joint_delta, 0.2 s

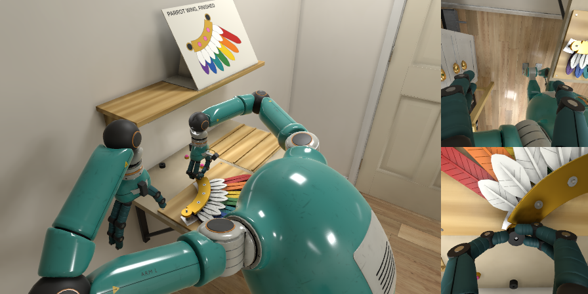R joints 117 66 -71 119 -81 90 167, 450 -125 46, 1 2 -100, -4 100 2, 14, tips 0 -17 129, 12 9 128, -12 20 132. L joints 111 102 -26 130 -44 115 -19, 298 288 236, 0 0 -100, 0 -100 0, 126, tips 0 75 145, 12 -74 147, -12 -74 147. Torso joints 311. Base. Camera -172 605 774, 50 -69 -53, -82 -58 -2

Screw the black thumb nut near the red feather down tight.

R501497499490496501506486t500501499i500500500m500497499 L499498499499498500500500 B500500500
